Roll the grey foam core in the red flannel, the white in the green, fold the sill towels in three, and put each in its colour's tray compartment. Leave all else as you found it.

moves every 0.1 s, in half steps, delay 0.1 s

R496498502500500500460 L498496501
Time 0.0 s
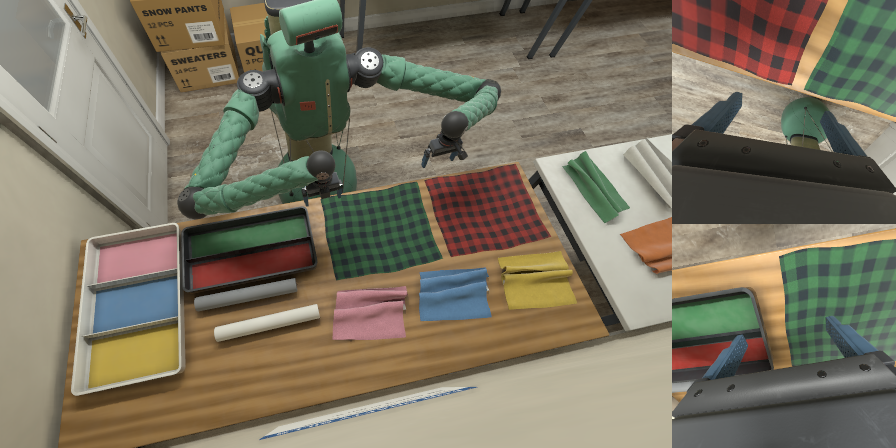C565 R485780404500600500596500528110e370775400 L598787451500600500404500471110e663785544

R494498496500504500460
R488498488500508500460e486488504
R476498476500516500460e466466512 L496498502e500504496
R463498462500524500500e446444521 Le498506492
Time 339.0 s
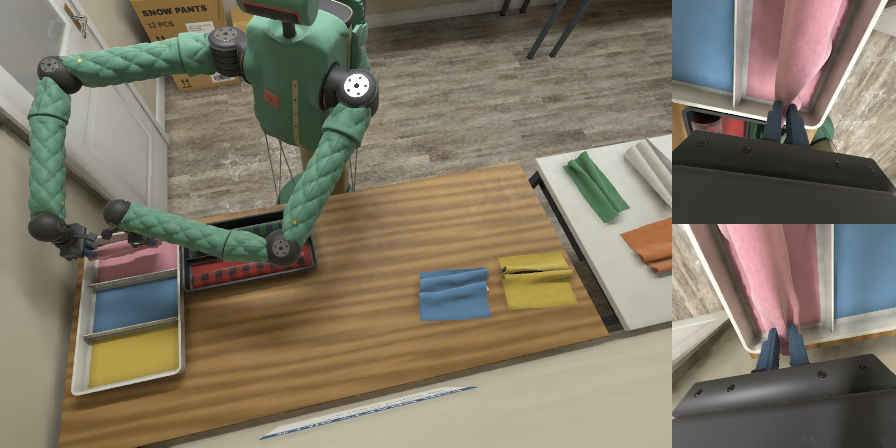C565 R283793358501600501522501402014e277705480 L333792368500600499478501598009e458752348

R501498511 L501498511
R500500518 L500500518
R498500523 L498502523
R496502529 L497502528
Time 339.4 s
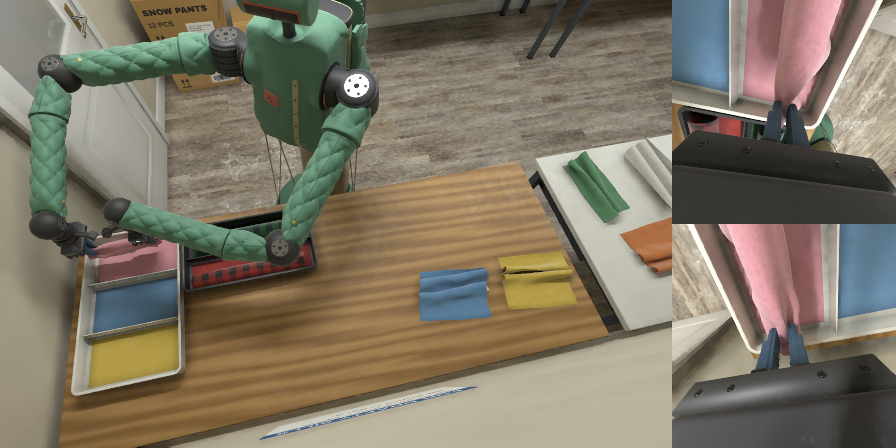C565 R283794360501600501522501402014e276705482 L333793371500600499478501598009e457752349

R496502530 L498504529
R497504532 L498506529
R498508529 L497508528
R498514523 L497516521
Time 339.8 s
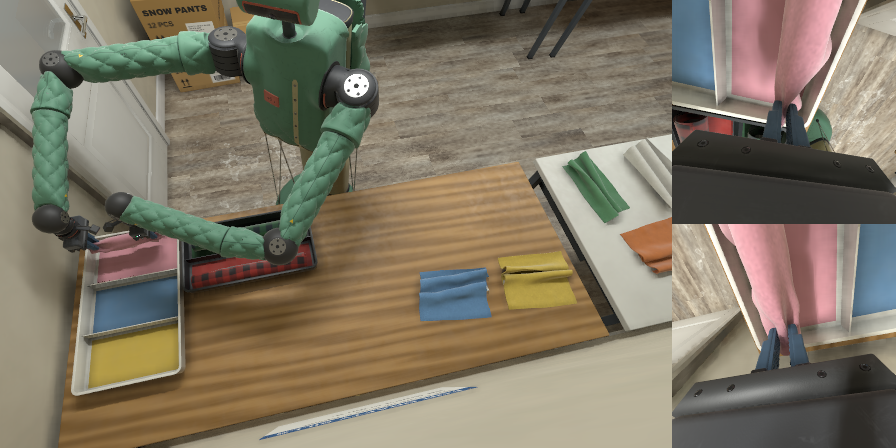C565 R282795366501600501521500402014e275705488 L332794376500600499478501597009e455754351

R500520513 L500522513
R504522498501500502500 L504524498
R505522487503500501500 L507518486503500501500
R508516479504500503500 L507514477505500502500
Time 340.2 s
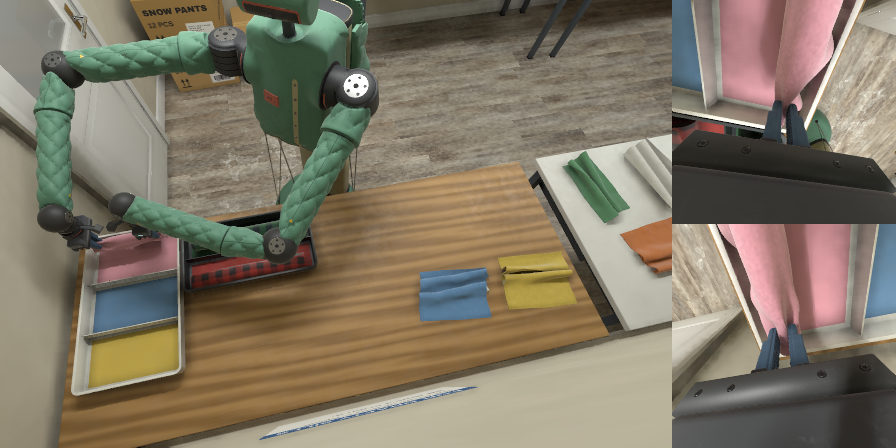C565 R282800368501600501521501402014e275707489 L331799378500600499478501597009e454756352

R509514476504500503500 L508512474505502502500
R509510476504500503500e513508448 L509512476504502500500
R509512476504500500500e514510445 L507512477504500500500
R506510475503500501500e515510447 L507514477
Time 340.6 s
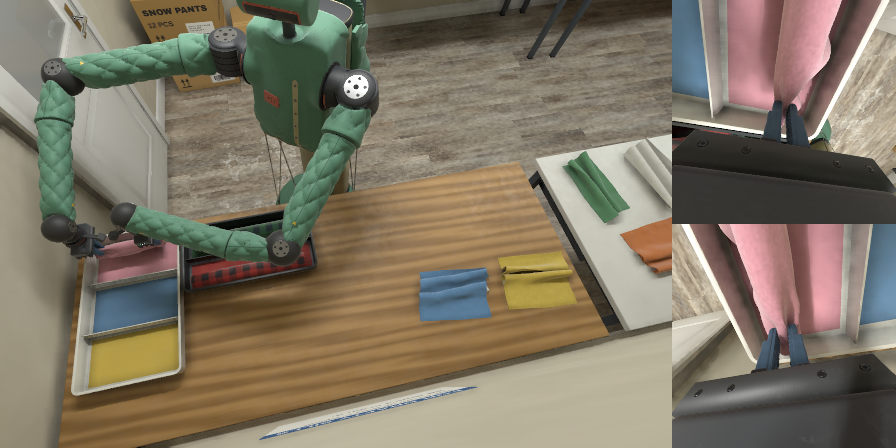C565 R283803363499600504521504402014e276708482 L332803372499600503478497598009e457758351

R508512474503500501500e517514446 L506512475504500503500e503504501
R507514477504500503500 L508516474
R509510476 L506510475504500503500
R508516479503500501500 L508516479504502500500
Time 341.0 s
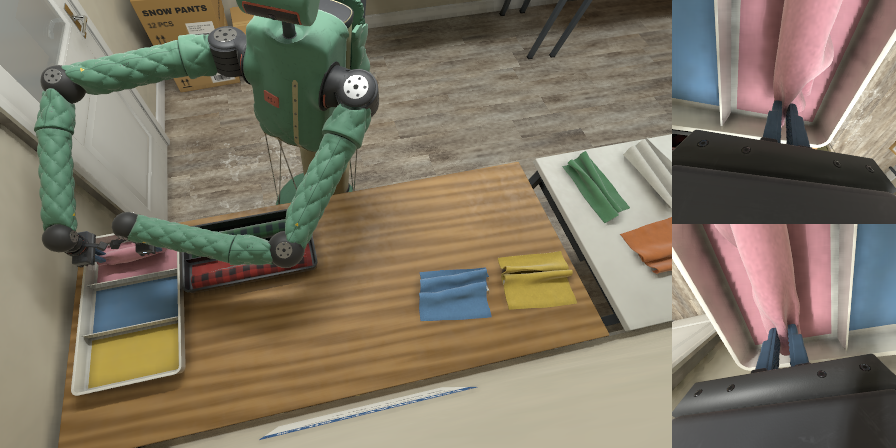C565 R284807357499600507521507403014e279709473 L333807366498600506478494597009e460760350

R510514478504500500500 L508512479504502500500
R507514477 L509512476503500501500
R507514477503500501500 L509514476504500503500
R507514477 L509514476
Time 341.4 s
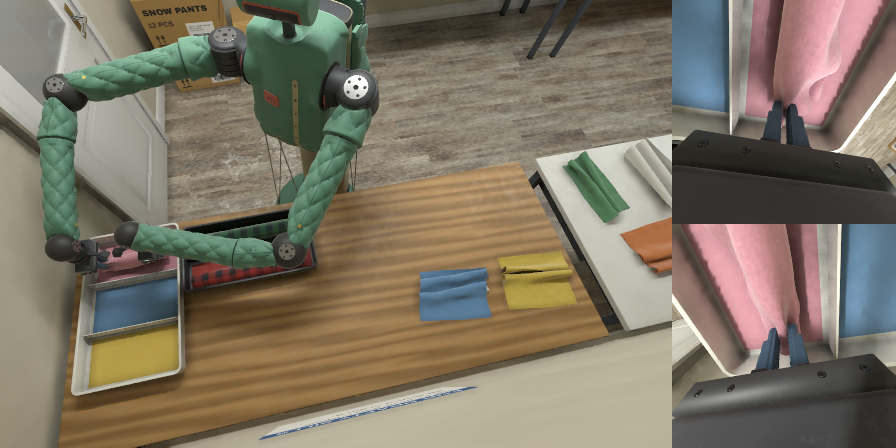C565 R285811353499600509521509403014e281711468 L334810362498600508478492597009e461761350

R509512476 L510514478
R508512479 L509514481
R508512483498500501500 L508514483497500499500
R506510489 L506510489
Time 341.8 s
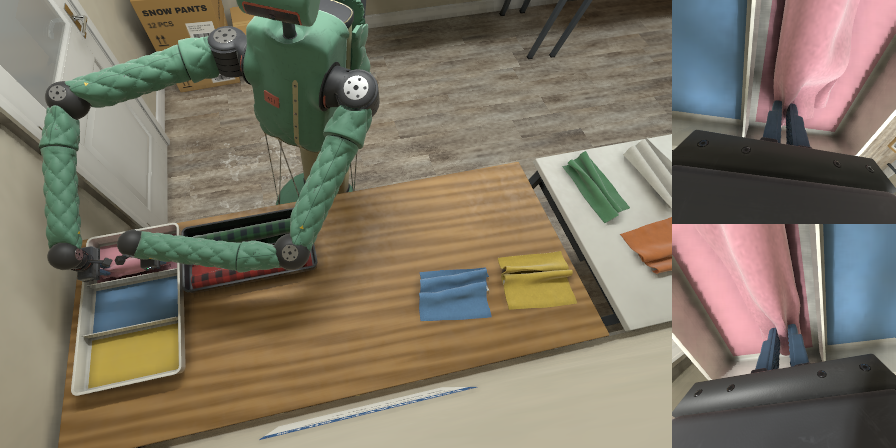C565 R286814348499600510521510403014e283713462 L335813357498600509478491597009e463762350

R505506491 L504506494
L503500496
R504498498 L504498498
hold
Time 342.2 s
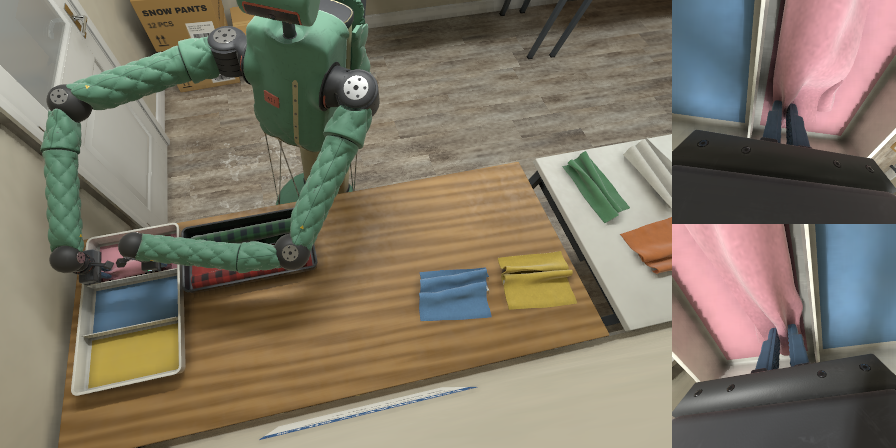C565 R286816346499600509521509403013e284714460 L336815356498600508478492597009e464763350

R503496501
hold
R502496504498500501500 L502498504
L503498505497500499500
R501498506496500500500 L502498508496500500500
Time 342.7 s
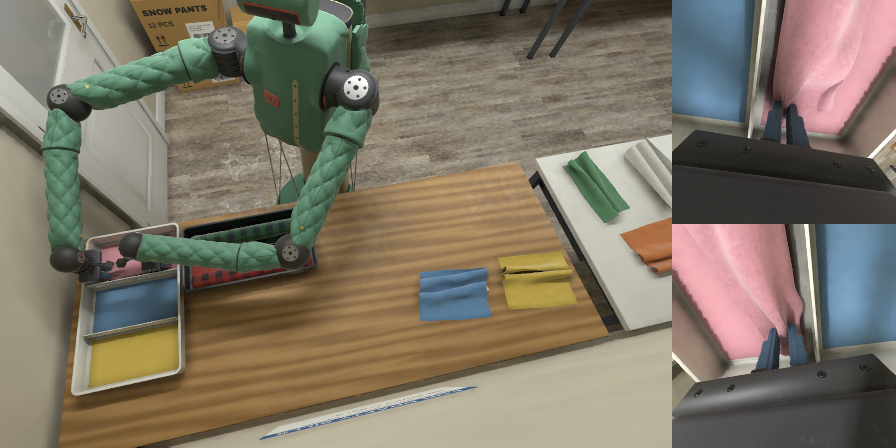C565 R286816346498600509521509403013e284714460 L336815356498600508478492597009e464763350

R500500509495500498500 L502498510496500500500
R500500513493500499500 L501500513495500498500
R499500512493500499500 L500500513493502499500
R499500512493500499500 L500500513493502499500
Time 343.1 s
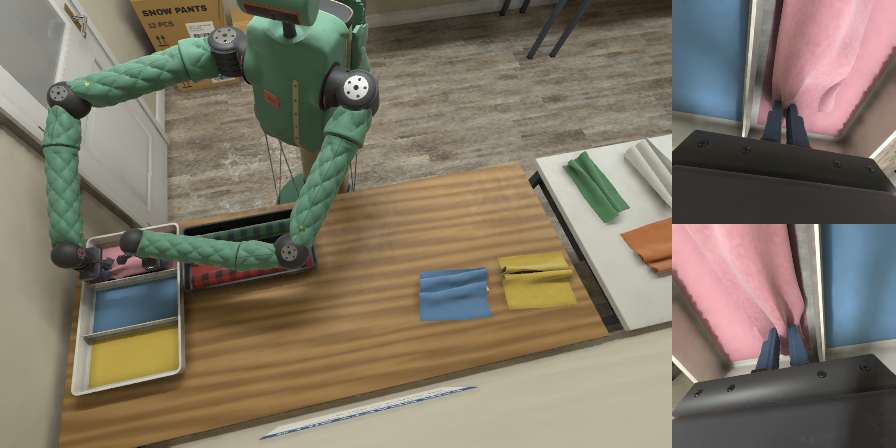C565 R286816348499600504521504402014e282715465 L335815358499600503478497598009e463762350

R501500511493500499500 L501502511493500499500
R502498508 L502500508
R502498508497498499500 L501498506497500499500
hold
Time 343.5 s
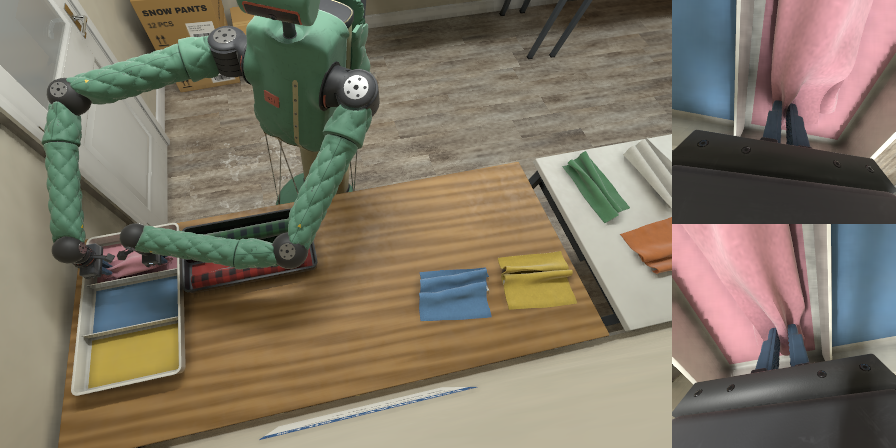C565 R286816349500600501521501402014e281715468 L335816360499600500478500598009e462762350

hold
hold
R501498502
L503498501
L503500501
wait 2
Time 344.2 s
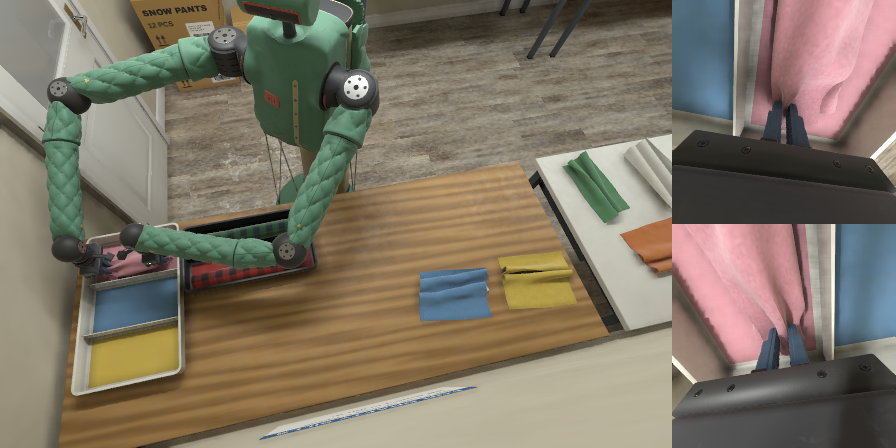C565 R286816350501600500522500402014e280715469 L335816360500600500478500598009e461762351

R503500501
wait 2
R503498501501502502540 L503500501500500500540
R503498501500502500540 L503500501500500500540
R503498501500500500540 L503498501498500501540
